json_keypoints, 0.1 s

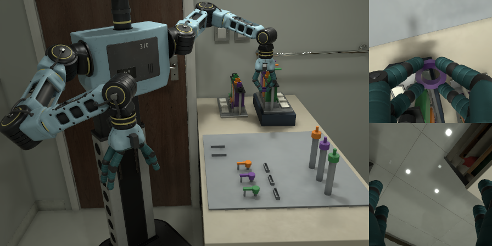R 470 -231 247, 0 0 -100, 0 100 0, 112, tips 19 -66 131, 19 66 131, -19 66 131, -19 -66 131. L 217 565 218, 1 0 -100, -78 -62 0, 13, tips 19 13 130, 19 -16 131, -19 -16 130, -19 18 131. Base. Camera 1146 -537 720, -74 53 -43, 60 80 -4
{"right": {"points": [470.7, -230.5, 367.2, 470.4, -296.4, 247.3, 470.4, -164.7, 247.2], "thumb": [18.6, -65.9, 131.2], "index": [18.6, 65.7, 131.2], "middle": [-18.6, 65.7, 131.2], "ring": [-18.6, -65.7, 131.2]}, "left": {"points": [216.5, 564.4, 337.6, 204.4, 554.3, 217.5, 230.0, 574.7, 217.7], "thumb": [19.0, 13.1, 130.3], "index": [18.6, -15.9, 130.6], "middle": [-18.6, -15.7, 130.5], "ring": [-18.6, 17.7, 130.5]}, "base": [0.0, 0.0, 0.000]}

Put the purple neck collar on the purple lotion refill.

{"right": {"points": [470.6, -230.8, 367.2, 470.4, -296.7, 247.2, 470.4, -165.0, 247.2]}, "left": {"points": [216.6, 564.2, 337.7, 209.2, 557.9, 217.7, 225.3, 570.7, 217.8], "thumb": [18.8, 10.8, 128.9], "index": [18.6, -7.5, 128.0], "middle": [-18.6, -10.0, 128.8], "ring": [-18.6, 8.3, 127.5]}, "base": [-3.5, -1.6, 0.107]}
